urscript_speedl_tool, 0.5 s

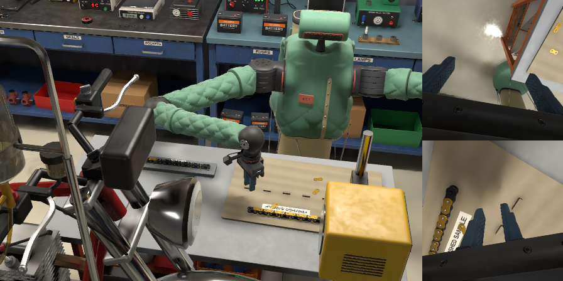R 124 1270 1409, 0 100 0, -45 0 89, 25. L 808 1064 1406, 0 100 0, -99 0 12, 110. Base. Camera 1342, -1 60 80, 100 1 0

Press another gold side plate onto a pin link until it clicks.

speedl(in_tool([-0.094, -0.139, 0.044, -0.01, 0.01, -0.24]), a=5) # right
rq_move(196) # right
speedl(in_tool([0.000, -0.002, 0.001, 0.00, 0.00, 0.00]), a=5) # left
rq_move(0) # left
set_base([0.000, 0.000, 0.000])
